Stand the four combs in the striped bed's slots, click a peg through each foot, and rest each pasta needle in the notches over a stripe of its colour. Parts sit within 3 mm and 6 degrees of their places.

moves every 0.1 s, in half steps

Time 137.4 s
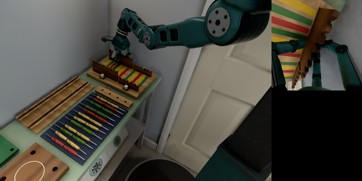C542 R493648482507596527558473577029t500465640i515509655m486508654e529583421

R500506500
R500508500
R500510500
hold
hold
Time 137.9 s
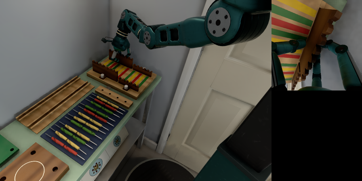C542 R493649483507596528558473577029t500465640i515509655m486508654e529583422

R500510500
R500516500
R501520498
R502522497
hold
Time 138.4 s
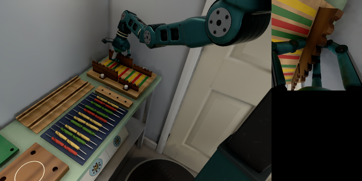C542 R493651483507596528558473577028t500465640i515509655m487507653e528582422

R500516497
R497506498
Rm505497497
Ri494496497m505497497
R500498497i507504500m493504500
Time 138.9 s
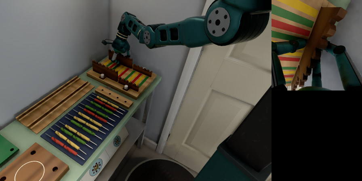C542 R493652483507596528558473577018t500465640i508505652m493504650e529582422

R498500499
Rm493504500
Ri507504499m493504499
Ri508504500m491505501
Ri509505500m490506502
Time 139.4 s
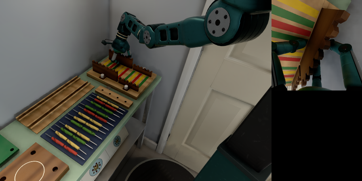C542 R493652482507596527558473577033t500465640i518510651m484509650e528582422

hold
hold
hold
hold
R500490500m500500501
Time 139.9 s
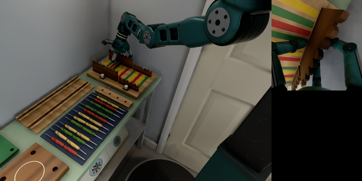C542 R493652482507596528558473577043t500465640i524514652m476514652e528582422

R501482498
R506482495
R511488488
R516494485
R519500482
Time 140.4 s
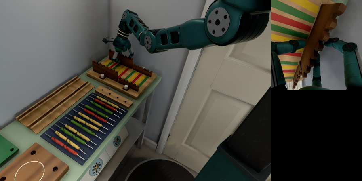C542 R495649481507596528558473577044t500465640i524514652m476514653e530587419

R515506486
R509510492
R502514497
R501516498
R500516500
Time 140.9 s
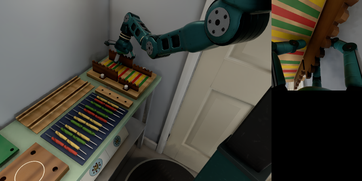C542 R497652479507596528558473577044t500465640i524514652m476514653e532591417

R500516500
R500514500
R500512500
hold
hold
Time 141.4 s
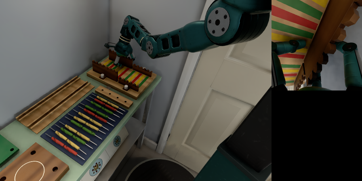C542 R497655479507596528558473577043t500465640i524514652m476514653e532591417

Ri500500501
Ri499500502
R500498500m500500499
R500490500
R500480500
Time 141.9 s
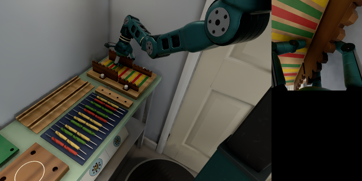C542 R497654479507596527558473577043t500465640i523513654m477513652e532591417

R500472500i500500499
R500472500m500500501
R500482500
hold
hold
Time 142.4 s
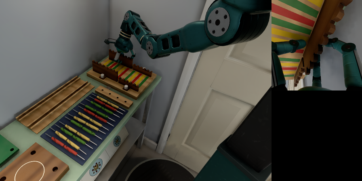C542 R497649479507596527558473577043t500465640i523513653m476514653e532591417

hold
R500496500
R500482500e500484500
R500464500e500466500
R500450500e500454500
R501446498e500454500
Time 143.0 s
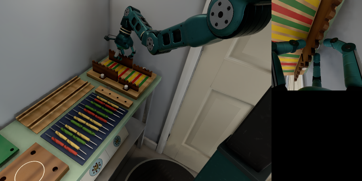C542 R497643479507596528558473577043t500465640i523513653m477514653e532585417

R500448500e500454500
R500454500e500456500
R500468500e500458500
R500484500e500470500
hold
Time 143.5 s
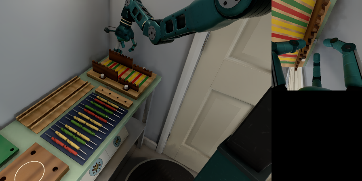C542 R497633479507596527558473577043t500465640i523513653m477514653e532575417

hold
hold
hold
R499496504500506500500
R500496507500512500500
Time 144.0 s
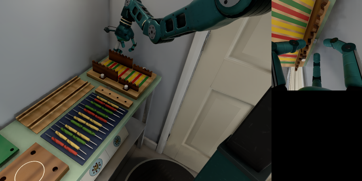C542 R497632479508596527560473576043t500465640i523513653m477514653e532574417

R498496509500518500500
R497496508500524500500
R496496509500528500500
R497498508500528500500
R497498508500528500500
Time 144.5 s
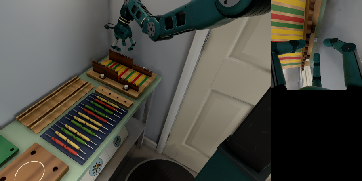C542 R497632481514596524575473561043t500465640i523513653m477514653e531572419

R494496511502524501500
R494492518502516501500
R493492522
R495494516500502500500
R497496508
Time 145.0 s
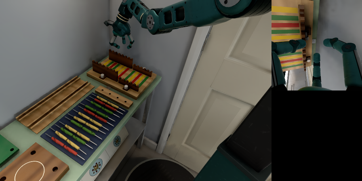C542 R495630485516596523581473553043t500465640i523513653m477514653e529567422

hold
hold
Ri507504500m493504500
hold
hold
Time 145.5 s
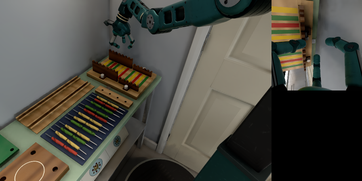C542 R495630485516596523581473553051t500465640i529517653m471517653e529567422

hold
hold
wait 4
R500504497499494502500
R502506494499486502500
R503506492498480503500
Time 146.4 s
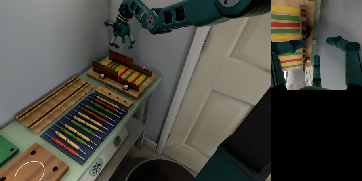C542 R495631485514596524578474557053t500465640i530517653m470518653e530567422

R502506494498476503500
R502506494498470503500
R502504494498468503500
R502504494495466504500
R502504494495466504500
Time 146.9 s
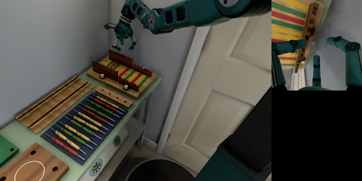C542 R496632483505597524562478576053t500465640i530517653m470518653e531566423

R500506493496470505500
R501508488498476503500
R499514482499486502500
R498518476
R499514482
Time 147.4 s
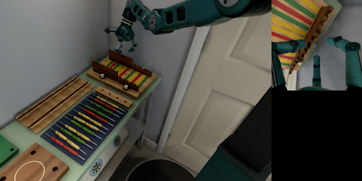C542 R495635480499597522548481586053t500465640i530517653m470518653e532568422

hold
hold
R500500500
R500502500
R500510500e499508502
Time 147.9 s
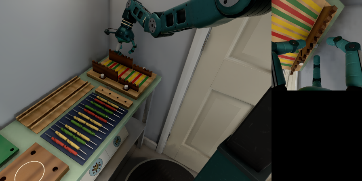C542 R495636478499597522548481586053t500465640i530517653m470518653e532570421

R500526500e499524502
R500542500e499538502
R500550500e499542502
R499548502e499540502
R500540500e500542500
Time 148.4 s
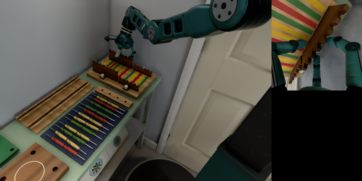C542 R495646478499598522548481586053t500465640i530517653m470518653e532578421

R500522500e500536500
hold
hold
hold
hold
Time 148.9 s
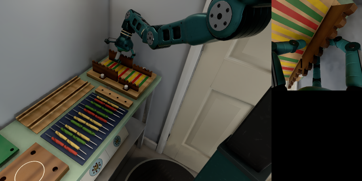C542 R495649479499597522548481586053t500465640i530517653m470518653e532582421

R498514496
R496526495
R498530496
R498522499
R500512500
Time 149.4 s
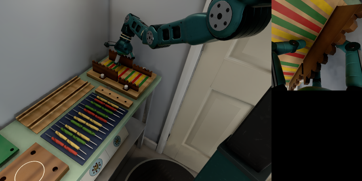C542 R495654478499597522548481586053t500465640i530517653m470518653e531582421

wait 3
Ri498499501m502499501
hold
Ri498499501m502499501
Ri497498501m502499501
Ri497498500m503499501
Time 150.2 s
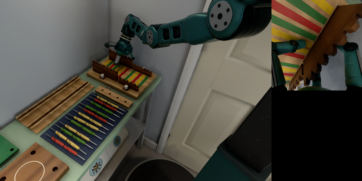C542 R495654478499597522548481585051t500465640i528516654m471517654e531582421

Ri496498500
Ri495497499m503498500
Rm503498500
Ri497498499
Ri499499500m500499501
Ri500499500m499500501
Ri502500501m499500501
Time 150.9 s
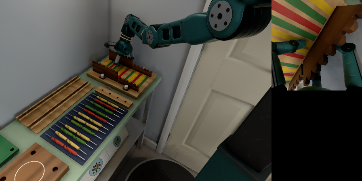C542 R495654478499597523548481585046t500465640i524514654m474515655e531582421

Ri498499500m502499500
R501502498
R501500498i497498499
R500496500i498499499
R500494500m501499500
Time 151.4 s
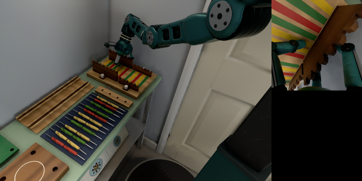C542 R495654478499597522548481586043t500465640i523513654m475514655e531582421

R499490502
R500490500i498499500m502499500
hold
Ri497498499m502499500
R500500500m503498500
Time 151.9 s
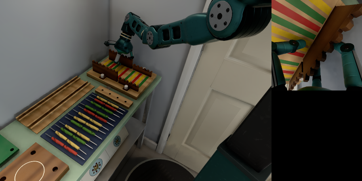C542 R495652478499597522548481586043t500465640i522513654m476514655e532582421

hold
hold
hold
R502492501
R500486503
